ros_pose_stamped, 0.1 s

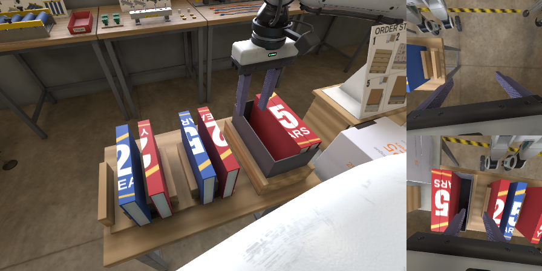R 406 -322 240, -1 0 -100, 16 99 -1, 54. L 508 360 300, 0 0 -100, 0 100 0, 128. Base. Head -28 49. Camera 139 -37 559, 57 -31 -76, -47 -88 0
right_pose: {position: {x: 0.4063, y: -0.3219, z: 0.2402}, orientation: {x: -0.082, y: -0.997, z: 0.002, w: 0.004}}
right_gripper: {position: 0.0537}
left_pose: {position: {x: 0.5082, y: 0.3599, z: 0.3001}, orientation: {x: 0.000, y: -1.000, z: 0.000, w: 0.000}}
left_gripper: {position: 0.1280}
base: {forward: 0.0000, left: 0.0000, turn_left: 0.000}
head: {pan: -0.489, tilt: 0.862}

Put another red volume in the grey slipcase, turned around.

right_pose: {position: {x: 0.4155, y: -0.2634, z: 0.2380}, orientation: {x: -0.082, y: -0.997, z: -0.002, w: 0.004}}
right_gripper: {position: 0.0543}
left_pose: {position: {x: 0.5080, y: 0.3600, z: 0.3002}, orientation: {x: 0.000, y: -1.000, z: 0.001, w: 0.000}}
base: {forward: -0.0001, left: 0.0000, turn_left: 0.000}
head: {pan: -0.488, tilt: 0.862}
